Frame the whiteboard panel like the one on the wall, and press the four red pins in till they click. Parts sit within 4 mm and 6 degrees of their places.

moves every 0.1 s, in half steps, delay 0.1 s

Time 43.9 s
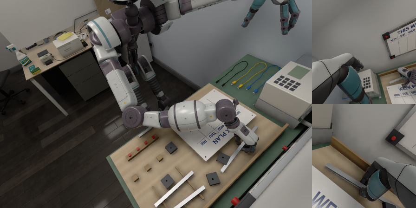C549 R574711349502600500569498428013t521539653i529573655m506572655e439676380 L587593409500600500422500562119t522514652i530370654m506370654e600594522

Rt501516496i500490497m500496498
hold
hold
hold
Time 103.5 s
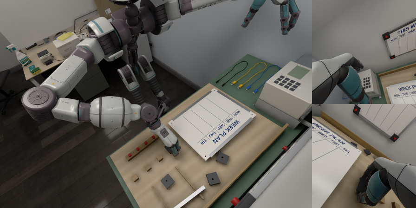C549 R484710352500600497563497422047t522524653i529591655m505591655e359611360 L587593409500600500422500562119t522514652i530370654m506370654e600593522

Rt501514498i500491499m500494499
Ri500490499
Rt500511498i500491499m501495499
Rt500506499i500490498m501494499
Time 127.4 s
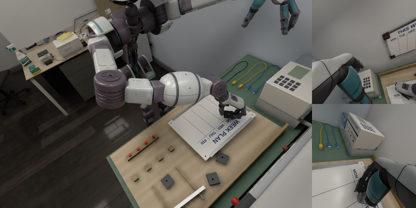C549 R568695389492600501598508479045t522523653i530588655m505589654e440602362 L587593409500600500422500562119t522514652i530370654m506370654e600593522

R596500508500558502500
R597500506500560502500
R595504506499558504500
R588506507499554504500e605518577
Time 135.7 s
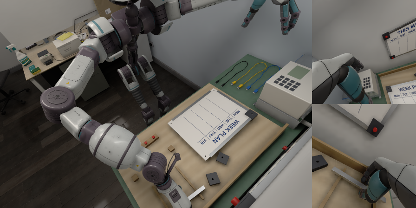C549 R493709285499600499553500415024t521535653i530580654m506581654e382610355 L587593409500600500422500562119t522514652i530370654m506370654e600593522

R500502500
hold
hold
Rt500501500m500499500
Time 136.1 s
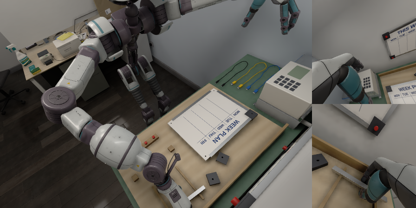C549 R493710285499600499553500415024t521535653i530580654m506581654e382610355 L587593410500600500422500562119t522514652i530370654m506370654e600593522

Rt500504500i500496500m500495500
hold
Rt500504500m500495500
Rt500504500i500496500m500495500
Ri500496500m500495500
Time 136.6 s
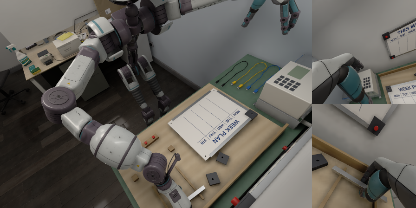C549 R493710285499600499553500415017t522539653i530576654m506576654e382610355 L587593409500600500422500562119t522514652i530370654m506370654e600593522

Rt500504500i500496500m500495500
Rt500499500i500496500m500501500
Rt500502500i500499500m500499500
Rt500507498i500497499m500497499
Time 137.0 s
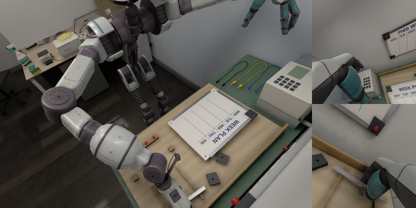C549 R493710285499600499553500415011t522541653i530573655m506572655e382610355 L587593409500600500422500562119t522514652i530370654m506370654e600593522

Rt501514496i500494497m500495498
Rt501514496i500492497m501495498
Rt501514496i499491497m501494498
hold
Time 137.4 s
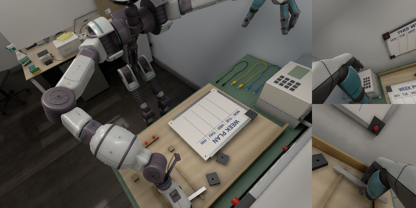C549 R493710285499600499553500415009t522542653i530572654m505572655e382610355 L587593409500600500422500562119t522514652i530370654m506370654e600593522

hold
hold
R500484500
R500462500
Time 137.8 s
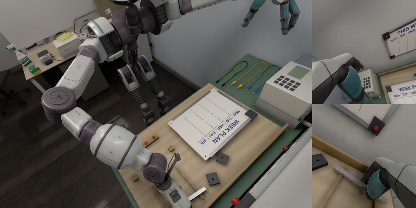C549 R493710285499600499553500415008t522542653i529572654m506571655e382610355 L587593409500600500422500562119t522514652i530370654m506370654e600593522

R500432500
R500414508500496500500e474460507
R500424535500480500500e464460509
R498448563500464500500e451474511
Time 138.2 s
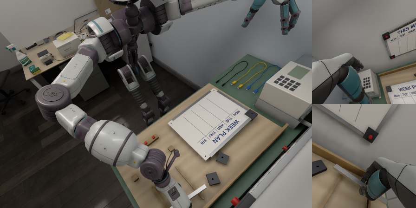C549 R493698285499600499554499416008t522542653i529571654m506571655e379605356 L587593409500600500422500562119t522514652i530370654m506370654e600593522

R495476578500456500500e449490511
R496492583502452498500e451500511
R498500585502450498500e457504510
R498502587502448500500e464504509
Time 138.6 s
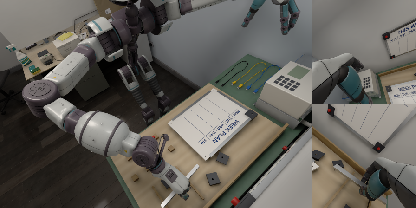C549 R492691300499600498576499435008t522542653i529571654m506571655e368602358 L587593410500600500422500563119t522514652i530370654m506370654e600593522

R498502587502448500500e468510508
R500500587502450500500e470510509
R498500587502450498500e474512507
R498502587502450498500
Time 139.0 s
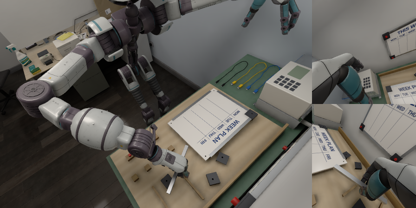C549 R491691318499600497594500467008t522542653i529571654m506571655e361603360 L587593409500600500422500562119t522514652i530370654m506370654e600593522

R496504587504450501500
R500502587504450501500
R500502586502448500500e494516501
R499510581502452500500e502514498
